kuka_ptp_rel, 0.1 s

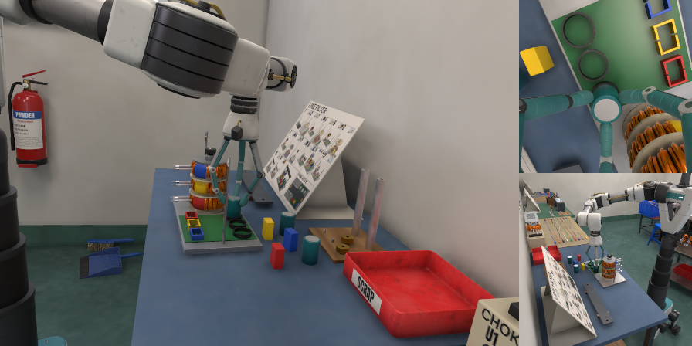R joints 68 51 -77 97 -103 87 109, 499 -207 65, -1 2 -100, -43 90 3, 35, tips 0 -23 199, 20 12 200, -22 13 200. Torso joints 410. Base. Camera 97 -971 373, 50 82 -27, 86 -50 9

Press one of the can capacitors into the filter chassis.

PTP_REL {A1 1.07, A2 0.73, A3 0.28, A4 -0.49, A5 0.37, A6 0.53, A7 -5.95}
GRIP(52.6)
SET_thumb({thumb_x 0.0, thumb_y -5.7, thumb_z 0.0})
SET_index({index_x 4.6, index_y 3.3, index_z -1.0})
SET_middle({middle_x -6.3, middle_y 3.5, middle_z -1.0})
